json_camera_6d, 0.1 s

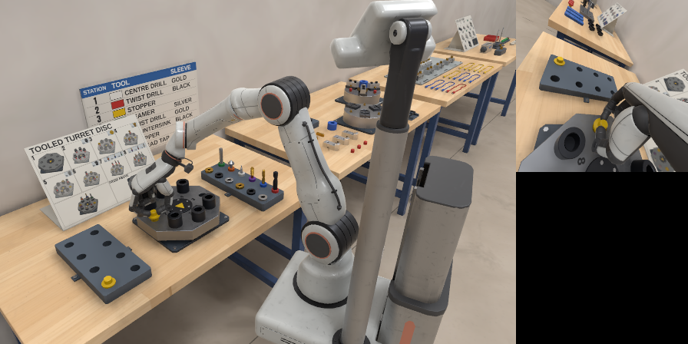R -342 142 1310, 1 87 50, -95 16 -27, 5, tips 24 48 154, 26 85 157, 9 64 89, -14 61 79, -31 59 72. Base. Camera 855, 1 -87 -50
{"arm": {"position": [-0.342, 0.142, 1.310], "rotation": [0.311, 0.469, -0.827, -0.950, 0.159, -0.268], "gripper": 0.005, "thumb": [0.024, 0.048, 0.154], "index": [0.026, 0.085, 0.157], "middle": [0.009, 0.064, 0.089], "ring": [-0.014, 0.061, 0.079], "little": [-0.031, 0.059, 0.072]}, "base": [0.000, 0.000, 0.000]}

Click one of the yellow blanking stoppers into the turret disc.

{"arm": {"position": [-0.342, 0.154, 1.317], "rotation": [0.311, 0.471, -0.826, -0.950, 0.157, -0.269], "gripper": 0.000, "thumb": [0.026, 0.059, 0.150], "index": [0.028, 0.074, 0.152], "middle": [0.009, 0.064, 0.089], "ring": [-0.014, 0.062, 0.079], "little": [-0.031, 0.059, 0.072]}, "base": [0.000, 0.000, 0.000]}
